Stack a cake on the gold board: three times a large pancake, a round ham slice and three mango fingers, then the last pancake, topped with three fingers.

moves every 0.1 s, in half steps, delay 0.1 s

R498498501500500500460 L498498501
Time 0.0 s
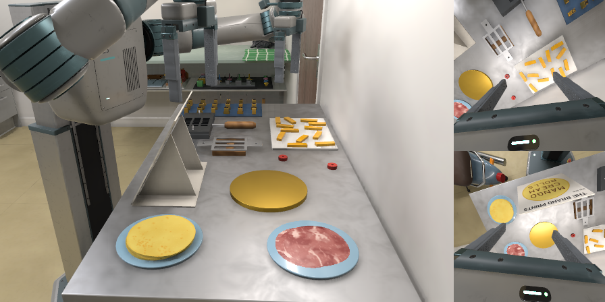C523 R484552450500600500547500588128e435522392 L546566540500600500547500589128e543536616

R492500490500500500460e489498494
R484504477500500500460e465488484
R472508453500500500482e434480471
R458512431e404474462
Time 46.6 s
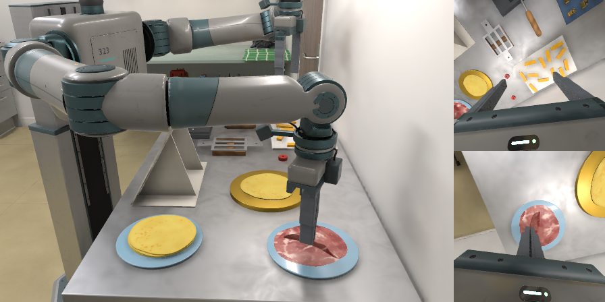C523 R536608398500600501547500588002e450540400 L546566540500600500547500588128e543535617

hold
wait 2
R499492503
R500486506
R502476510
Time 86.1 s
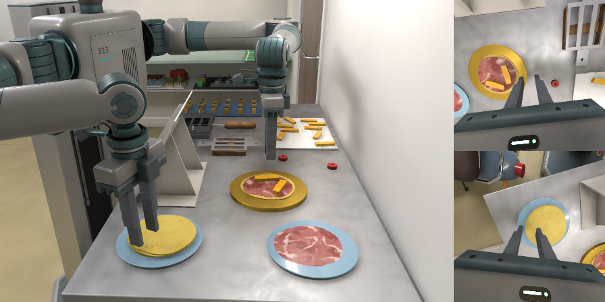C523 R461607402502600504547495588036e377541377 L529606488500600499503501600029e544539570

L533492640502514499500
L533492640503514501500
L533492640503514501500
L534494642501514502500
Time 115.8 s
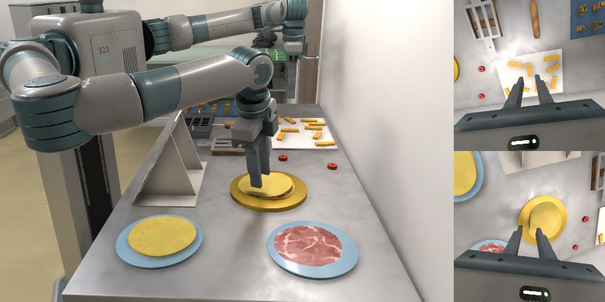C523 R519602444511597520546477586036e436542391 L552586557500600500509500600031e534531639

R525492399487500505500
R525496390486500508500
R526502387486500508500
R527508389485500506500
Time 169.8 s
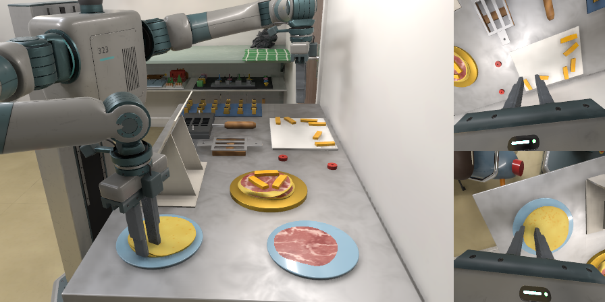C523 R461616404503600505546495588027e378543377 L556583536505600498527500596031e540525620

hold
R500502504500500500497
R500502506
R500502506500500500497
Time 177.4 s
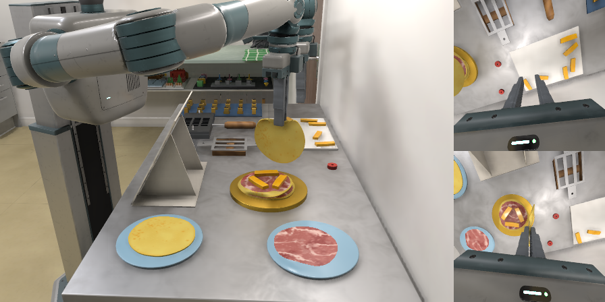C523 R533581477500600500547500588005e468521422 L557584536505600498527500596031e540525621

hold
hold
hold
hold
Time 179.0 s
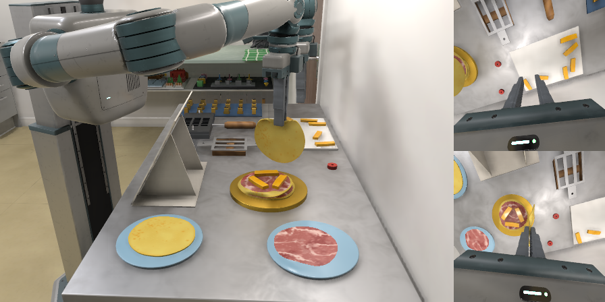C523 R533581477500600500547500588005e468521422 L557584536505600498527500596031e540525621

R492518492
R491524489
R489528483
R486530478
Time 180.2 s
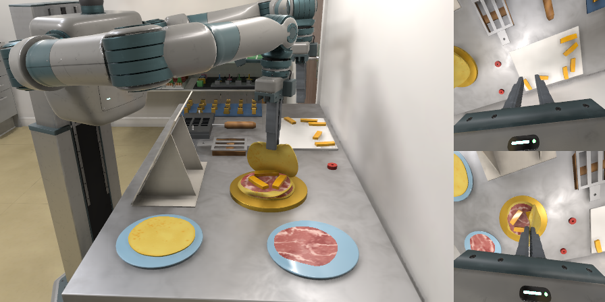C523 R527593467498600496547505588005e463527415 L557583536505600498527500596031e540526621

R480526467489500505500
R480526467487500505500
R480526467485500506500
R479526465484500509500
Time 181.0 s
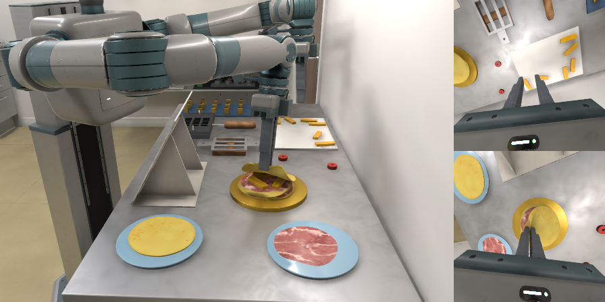C523 R521602456489597480546522586005e463529414 L557584536505600498527500596031e540526621

R487516479487500505500
R489512485491500504500
hold
hold
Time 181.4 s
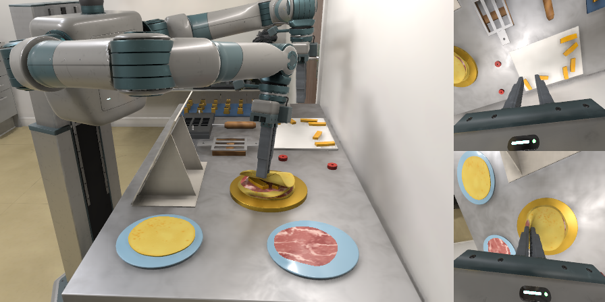C523 R520605453486595473545530584005e465530416 L557584536505600498527500596031e540526621

hold
hold
R497498499500500500524
hold
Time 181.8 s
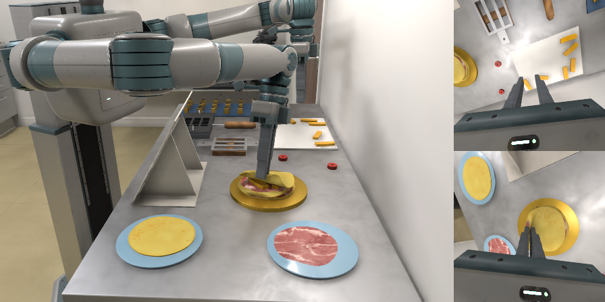C523 R520605453486595473545531584007e465530416 L557584536505600498527500596031e540525621

hold
hold
R497496499
R497490497504500498500
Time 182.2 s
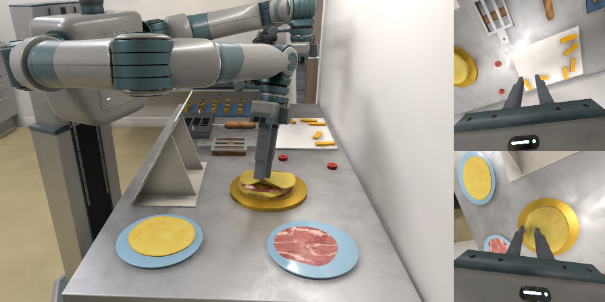C523 R520605453485595473545531584029e465530416 L557584536505600498527500596031e540526621

R493484494507500497500
R492476490510500494500
R490470487512500493500
R489464485514500492500
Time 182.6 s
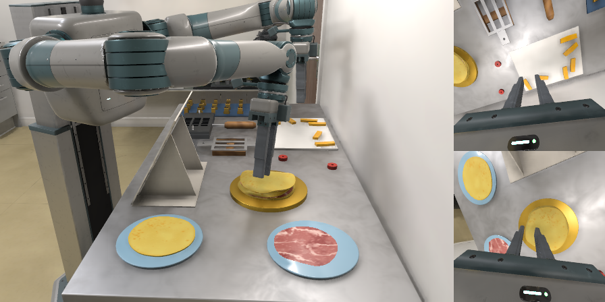C523 R519603452487596476545527585029e463529414 L557584536505600498527500596031e540526621

R491464484514500492500
R493470488512500493500
R494478492509500496500
R494488496506500498500
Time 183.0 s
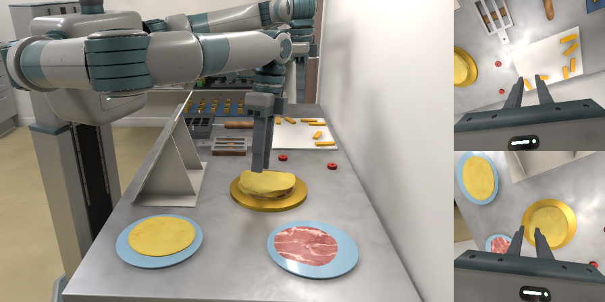C523 R518598450491598483546519587029e458527409 L557583536505600498527500596031e540526621

hold
hold
hold
R501498487502500499506
R505498472504500498500
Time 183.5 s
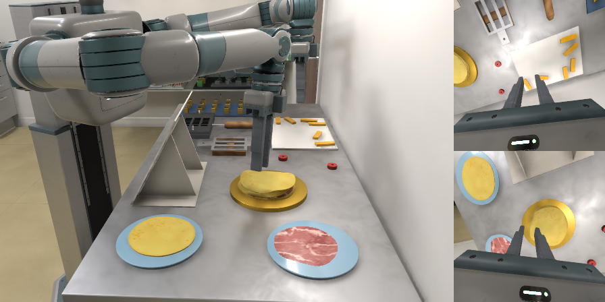C523 R518597449492599485546517587029e456527407 L557584536505600498527500596031e540526621

R511498448506500498500
R515498428507500495500
R520500409510500494500
R522502397512500493500
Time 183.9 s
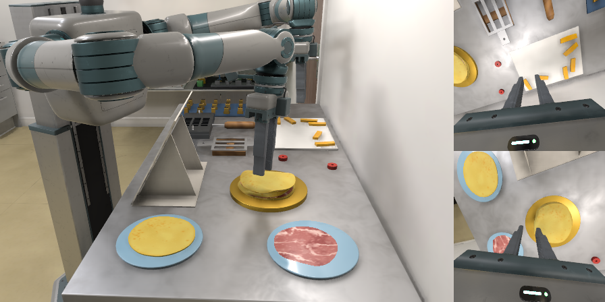C523 R519597443493599487546515587035e453528404 L557584536505600498527500596031e540526621

R523508389514500492500
R523514384514500492500e463520468
R525522385512500493500
R526526387510500494500
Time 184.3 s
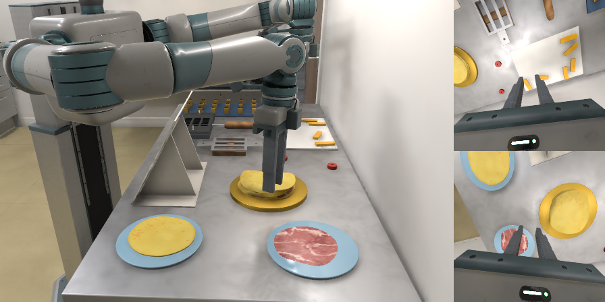C523 R523598427496600495547507588035e447531399 L557583536505600498527500596031e540525621

R528536391507500495500
R527542393506500493500
R523544406504500494500
R519540421504500494500
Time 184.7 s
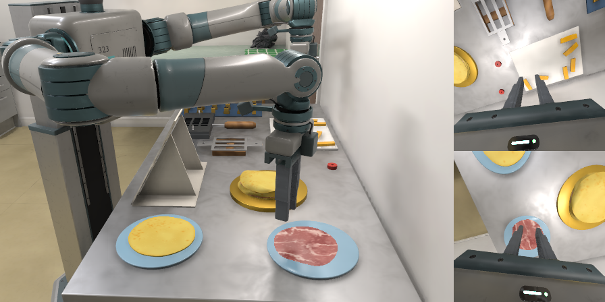C523 R528603409499600500547500588035e444535396 L556584536505600498527500596031e540525621

R515530442
R509520459501500497500
R505512476
hold
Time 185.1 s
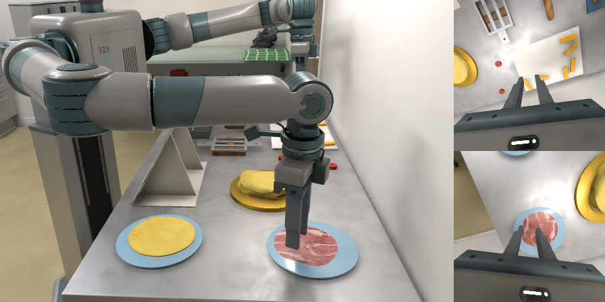C523 R531609398501600503547497588035e445539397 L556583536505600498527500596031e540525621

hold
hold
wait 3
R499498503
hold
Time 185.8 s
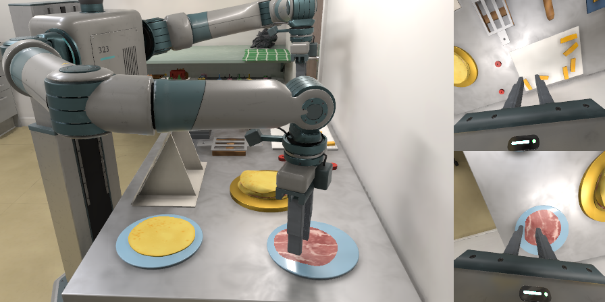C523 R531610397501600502547497588035e445539397 L557583536505600498527500596031e540525621

hold
R498502501500500500496
R498508501
R497516499
R497522499
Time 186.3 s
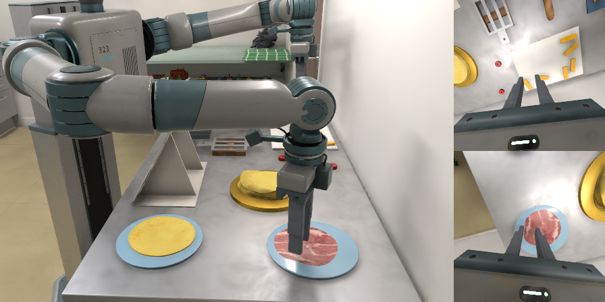C523 R532610397501600502547497588031e445540397 L556583536505600498527500596031e540525621

R497522499
R498522501
R498518501
R498514501
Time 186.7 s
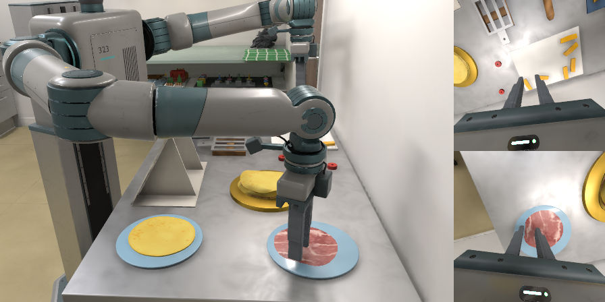C523 R532614396501600502547497588031e445541397 L556583536505600498527500596031e540525621

R497510499
R497508499
R497506499
R498504501
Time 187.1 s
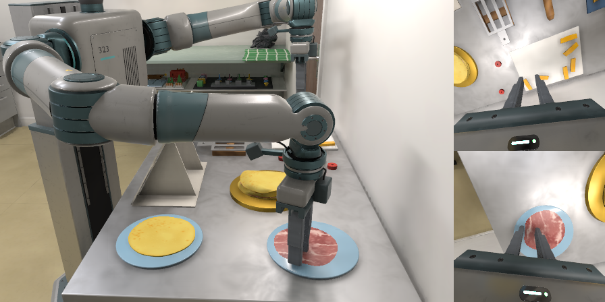C523 R532616396501600502547497588031e445543397 L556583536505600498527500596031e540525621

R498502501
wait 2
R498502501500500500497
R499502503
R500502504502500499497
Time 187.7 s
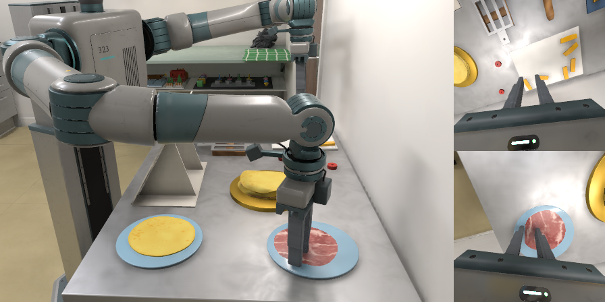C523 R532616396501600503547497588028e445543397 L556583536505600498527500596031e540525621

R500502504
R500502506502500499497
hold
R500500506500500500497
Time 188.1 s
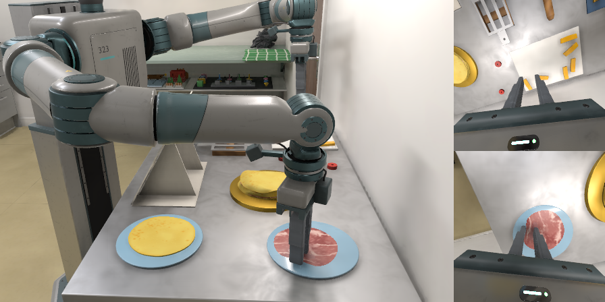C523 R532616397502600503547496588022e446543397 L556583536505600498527500596031e540525621

R500500506
R500500506500500500497
R500500506
R500502506502500499497
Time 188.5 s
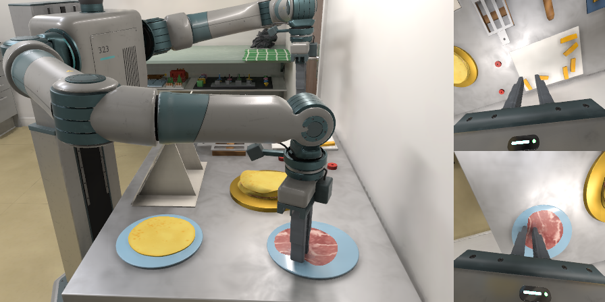C523 R532616397502600504547496588016e446543397 L556583536505600498527500596031e540525621

hold
R500502504502500499497
R500502504
R500502504500500500497
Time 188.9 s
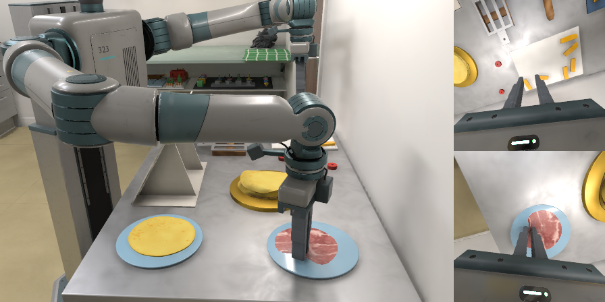C523 R533616398502600504547495588010e446543398 L556583536505600498527500596031e540525621

R500502506
R500502506502500499497
hold
hold
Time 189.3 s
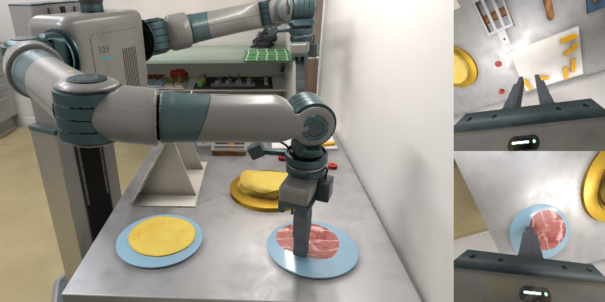C523 R533616399502600505547495588000e446543398 L556583536505600498527500596031e540525621

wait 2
R498498501
R496492502498500501500
R498486501496500502500
R498482501
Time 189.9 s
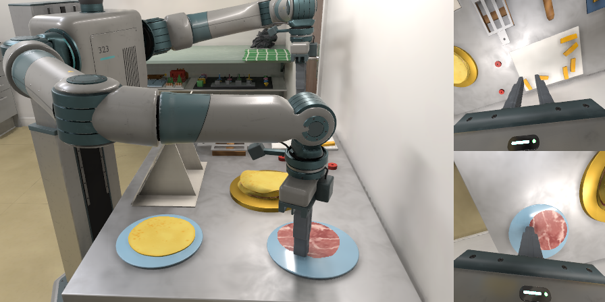C523 R533616399502600505547495588000e446543398 L557584536505600498527500596031e540525621

hold
hold
hold
hold
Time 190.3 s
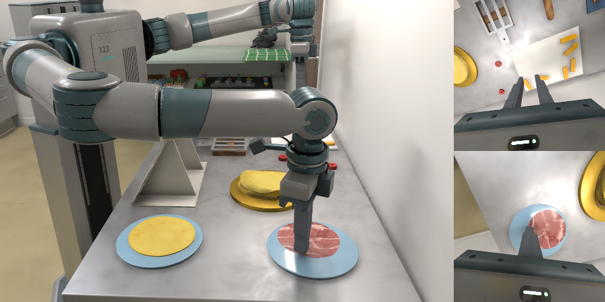C523 R533614399502600504547496588000e447542398 L556583536505600498527500596031e540525621

R500496504498500501532
R502496510496500502500
R504498514494500502500
R505500517494500502500
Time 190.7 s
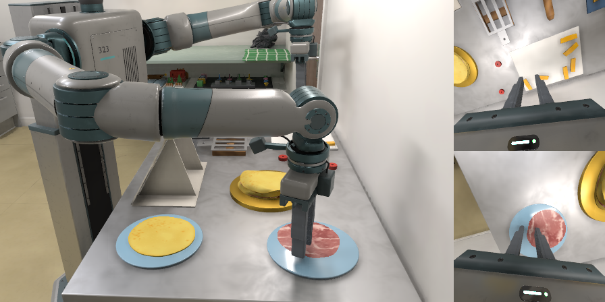C523 R534614400501600503547497588032e448542399 L556583536505600498527500596031e540525621

R504506514
R502510510
R500512506498500501500
R499512503
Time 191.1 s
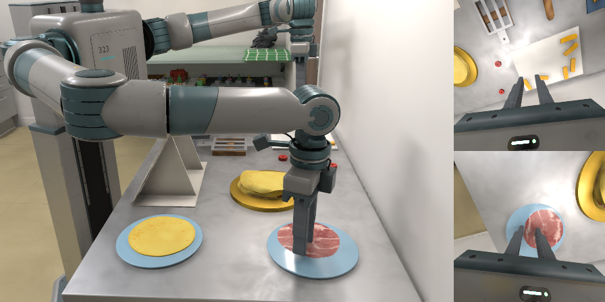C523 R535615402500600501547499588032e449542400 L557583536505600498527500596031e540525621

hold
R498506501
hold
hold
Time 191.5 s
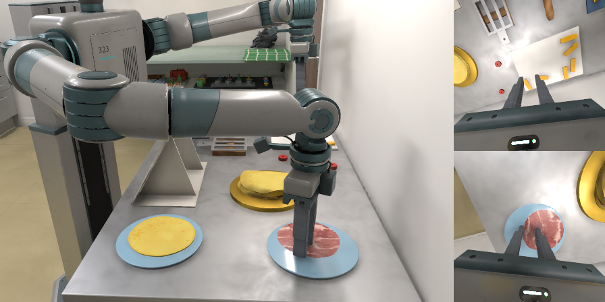C523 R535616402500600500547500588032e449543400 L556583536505600498527500596031e540525621

R498504501500500500497
hold
R496504500500500500497
hold
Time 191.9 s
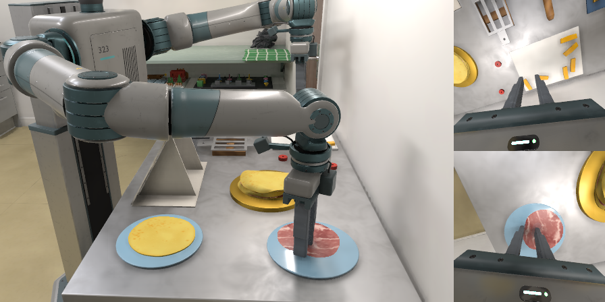C523 R535616402500600500547500588026e450543400 L556583536505600498527500596031e540525621

R496504500500500500497
hold
R497504499500500500497
hold
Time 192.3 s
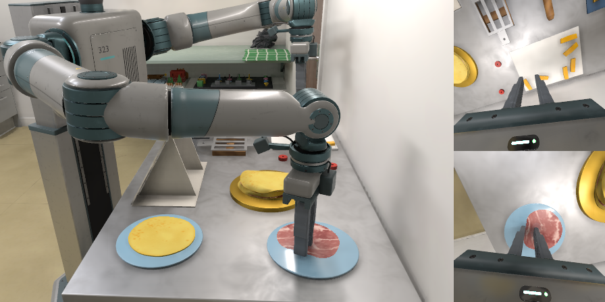C523 R535616402500600500547500588021e449543400 L556583536505600498527500596031e540525621

R497504499500500500497
hold
R496504500500500500497
hold
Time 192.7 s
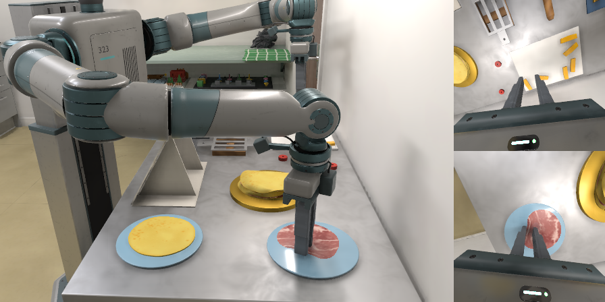C523 R535616402500600500547500588015e449543400 L556583536505600498527500596031e540525621

hold
hold
R496504500500500500497
hold
R498504501500500500497
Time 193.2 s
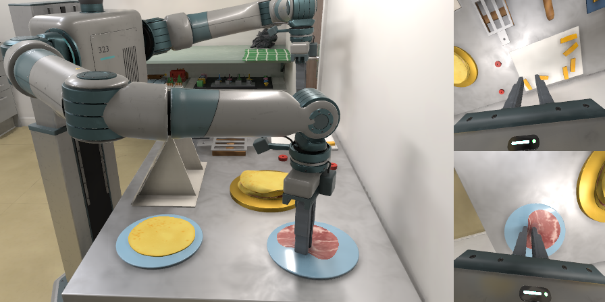C523 R535616402500600500547500588013e449543400 L556583536505600498527500596031e540525621

hold
R498504501500500500497
hold
R496504500500500500497
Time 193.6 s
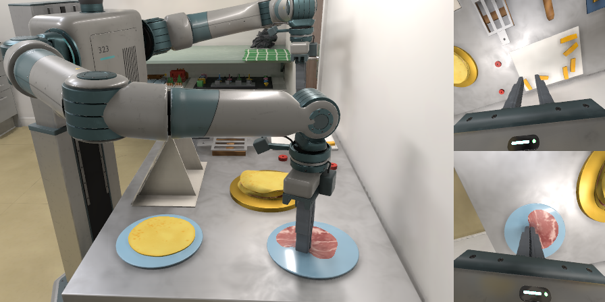C523 R535616402500600500547499588002e449543400 L556583536505600498527500596031e540525621

hold
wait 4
R498502501
R498498501
R498494501
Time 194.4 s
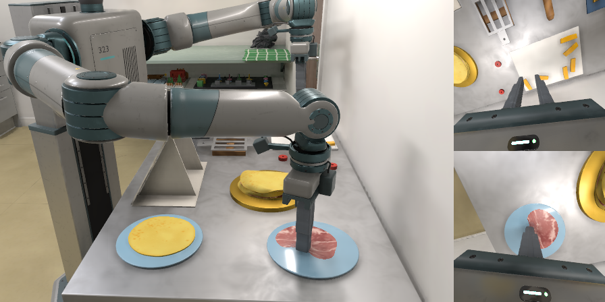C523 R535616402500600500547499588000e449543400 L556583536505600498527500596031e540525621

R496488502
R496482502
R496480500
R497482499
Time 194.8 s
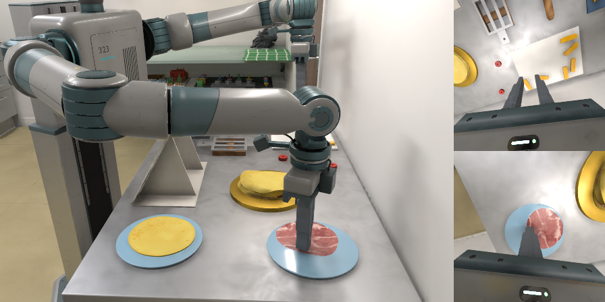C523 R535615402500600500547500588000e449542400 L557584536505600498527500596031e540525621

R497486499
hold
hold
hold
